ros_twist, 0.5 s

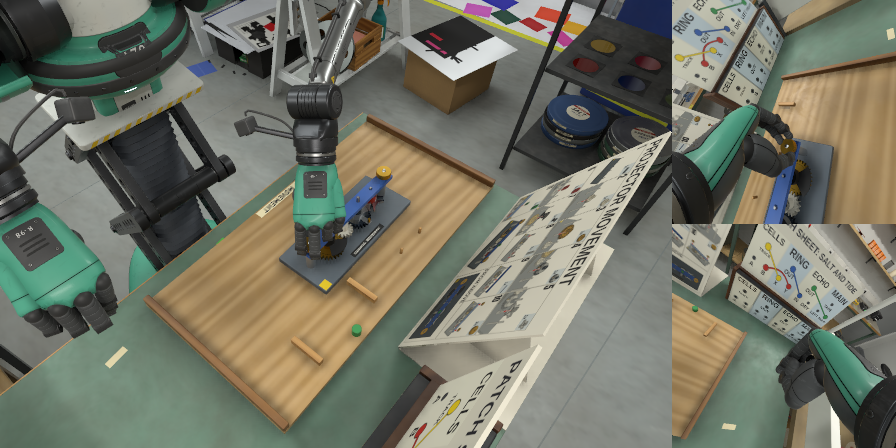R 532 -280 262, 0 0 -100, 100 0 0, 0, tips 21 44 80, 17 48 124, 6 44 75, -10 40 66, -22 38 59. L 533 13 98, 0 0 -100, -72 69 0, 18, tips 15 -29 124, 25 -62 125, 5 -63 125, -10 -41 56, -22 -41 51. Base. Camera 875 -281 724, -43 44 -79, 71 70 1

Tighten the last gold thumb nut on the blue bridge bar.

right_twist: {linear: {x: 0.000, y: 0.000, z: 0.000}, angular: {x: 0.00, y: 0.00, z: 0.00}}
right_gripper: {position: 0.000}
right_thumb: {thumb_x: 0.000, thumb_y: 0.000, thumb_z: 0.000}
right_index: {index_x: 0.000, index_y: 0.000, index_z: 0.000}
right_middle: {middle_x: 0.000, middle_y: 0.000, middle_z: 0.000}
right_ring: {ring_x: 0.000, ring_y: 0.000, ring_z: 0.000}
right_little: {little_x: 0.000, little_y: 0.000, little_z: 0.000}
left_twist: {linear: {x: 0.000, y: 0.000, z: 0.001}, angular: {x: 0.01, y: -0.01, z: -1.42}}
left_gripper: {position: 0.004}
left_thumb: {thumb_x: 0.000, thumb_y: 0.000, thumb_z: 0.000}
left_index: {index_x: 0.000, index_y: 0.000, index_z: 0.000}
left_middle: {middle_x: 0.000, middle_y: 0.002, middle_z: 0.001}
left_ring: {ring_x: 0.000, ring_y: -0.004, ring_z: -0.001}
left_little: {little_x: 0.000, little_y: 0.000, little_z: 0.000}
cmd_vel: {linear: {x: 0.000, y: 0.000}, angular: {z: 0.000}}
